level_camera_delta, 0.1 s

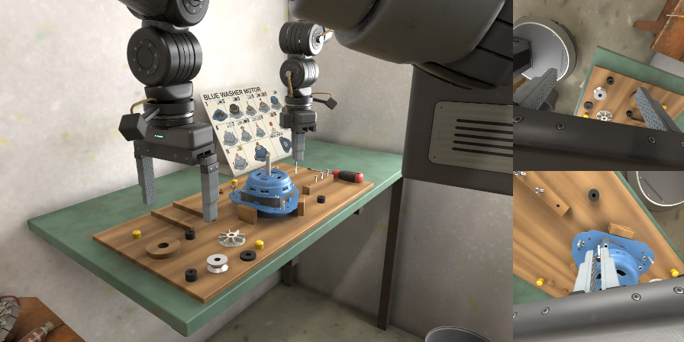R 103 280 952, 0 100 0, 32 0 -95, 8. L -118 225 522, 0 100 0, -84 0 54, 110. Base. Camera 430, 0 32 95, 100 1 0

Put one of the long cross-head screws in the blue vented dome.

R492497485499507500497 L500500500 B500500500
